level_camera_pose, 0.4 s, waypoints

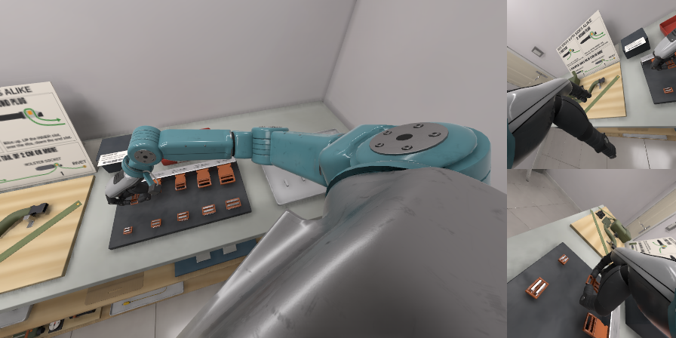R -341 474 254, -5 100 3, -96 -4 -26, 6, tips 18 32 106, 18 62 107, 7 44 63. L -451 301 19, 0 100 0, 75 0 -66, 96, tips 15 12 123, 21 -106 124, 4 -106 125. Base. Head -49 52. Camera 528, 0 78 62, 100 0 0
R415619313495600503404496474006t500500500i500500500m500500500 L387575255500600500575500434096t500500500i500500500m500500500 B500500500 E500500

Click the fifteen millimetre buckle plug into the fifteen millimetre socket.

R406626316495600503404496474000t500503498i501495498 E501500
